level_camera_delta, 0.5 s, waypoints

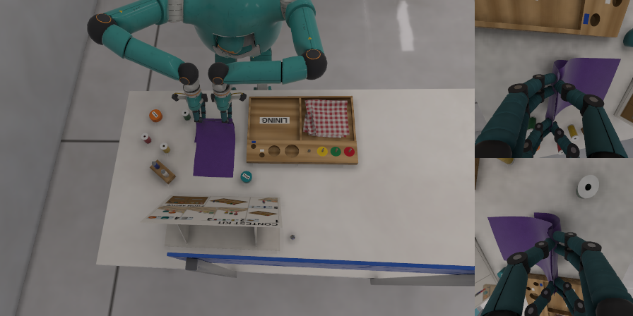R -250 1125 604, -1 98 -18, 5 18 98, 0, tips 0 -6 146, 12 7 147, -12 7 147. L -146 1124 598, -1 98 -18, -5 -18 -98, 0, tips 0 9 146, 12 -5 147, -12 -5 147. Base. Camera 1216, -9 93 36, 100 9 0

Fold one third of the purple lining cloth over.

R501521522494500501500t500511495i500492496m500493497 L503519521493500500500t500491496i500507497m500507497 B500500500
